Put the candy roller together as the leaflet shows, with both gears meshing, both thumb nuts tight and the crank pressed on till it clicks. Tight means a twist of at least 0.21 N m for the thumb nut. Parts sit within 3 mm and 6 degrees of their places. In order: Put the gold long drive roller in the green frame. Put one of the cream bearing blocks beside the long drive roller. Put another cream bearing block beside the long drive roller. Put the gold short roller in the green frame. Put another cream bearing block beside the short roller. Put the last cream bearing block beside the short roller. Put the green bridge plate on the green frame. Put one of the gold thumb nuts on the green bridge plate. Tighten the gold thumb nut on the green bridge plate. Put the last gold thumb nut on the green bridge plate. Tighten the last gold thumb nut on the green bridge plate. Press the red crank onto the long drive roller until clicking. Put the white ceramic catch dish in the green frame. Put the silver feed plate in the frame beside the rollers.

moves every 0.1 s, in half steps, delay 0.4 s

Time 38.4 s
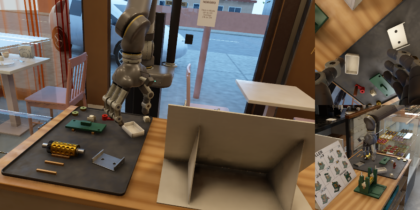C523 R481586425500600501426501432089t500436676i530551678m500549678r470550678e488472513

R395532461498460499500t500512500
R406530465498470499500t500500499
R433522473497482501500t500507498i500495499m500495499r500495499
R458514482t500504500i500499500m500499500r500500499
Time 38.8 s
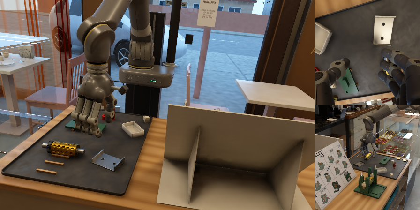C523 R457593416500600501462501407068t500448676i530538678m500539678r470539679e476481502

R481504493t500507499i500497499m500497499r500498499
Rt500514498i500494499m500494499r500495499
R500500500t500502500i500501500m500502500r500502500
hold
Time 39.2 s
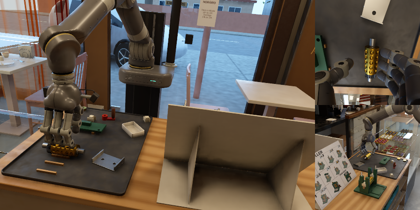C523 R437600408501600501485501401058t500455676i530537678m500536678r470536678e464491494

Rr500504501
hold
hold
Ri500501500
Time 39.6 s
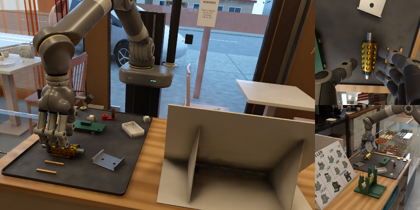C523 R434600407500600500486500401043t500466675i530532677m500532677r470532677e463493493

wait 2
R501518498
R501538496
R501546496
R501540496
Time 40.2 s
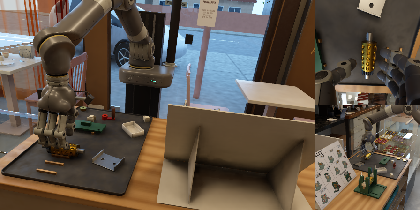C523 R434601407500600500485500401051t500462676i530536678m500537678r470537678e463493493

R501522498
R500506500
hold
hold
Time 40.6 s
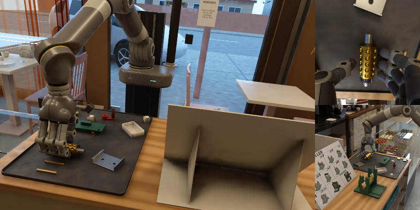C523 R435608406500600500486500401051t500462676i530536678m500537678r470537678e462496491

Rt500504500i500496500m500496500r500496500
Rt500511500i500488500m500488500r500488500
Rt500511500i500488500r500488500
Rt500512500i500488500m500488500r500488500
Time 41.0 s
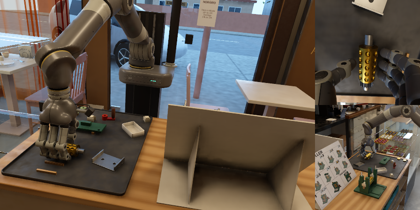C523 R435610406500600500485500401051t500462676i530536678m500537678r470537678e462497490

R500500500t500503499i500500499m500500499r500499499
R500500500t500504498i500500499m500500499
R500500500t500505497r500499498
R500496500t500510498i500494499m500494499r500493499
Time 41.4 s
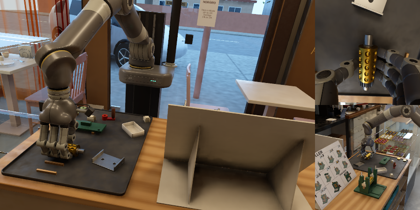C523 R435610406500600500485500401037t500469676i530528678m500529678r470529679e462497490

R500492500t500510498i500493499
R500488500t500510498m500493499
R500478500t500511497i500493498r500493498
R504464501500496500500t500512496m500493498r500493498
R526440510500480500500t500513496i500493498r500492498
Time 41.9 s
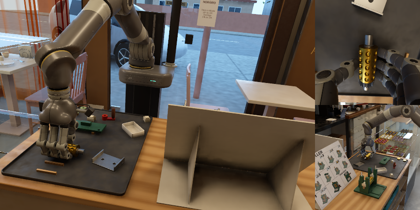C523 R435610406500600500486500401036t500469675i530529678m500529678r470529678e462497490

R555428518502462501500i500494499m500495499
R584436527502444501500t500506499i500496500m500496500r500496500
R604456535502428501500t500505499i500496499m500496499r500496499
R474514490500518500500t500496503i500501501m500501501r500501501
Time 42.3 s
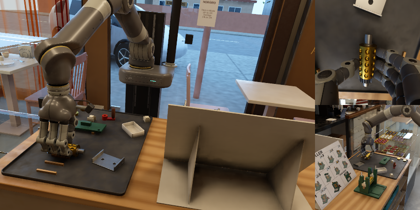C523 R435606406500600500487500401029t500473675i530525678m500525678r470525678e463495492

R422530473t500506499i500496499m500496499r500495499
Rt500516493i500490497m500490497r500490497
Rt500523489i500486495m500487495r500486495
Rm500489496
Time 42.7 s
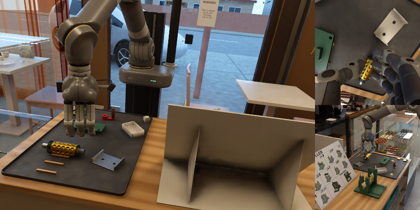C523 R452593412500600500528500404013t500483672i530519677m500519677r470519677e469483501

R494504498500502500500t500479507i500514504m500512503r500515504
R486508497500506500500t500471508i500526505m500518503r500525505
R487506500500512500500t500471507i500525504m500522503r500525504
R484508498500526500500t500478503i500517501r500517501
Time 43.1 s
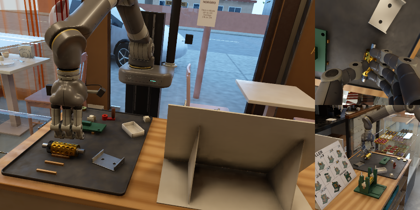C523 R443596409500600500505500400000t500494669i530511674m500513675r470510674e466488496

R477512493500532500500
R477512493500520500500
R481510495t500497500
hold
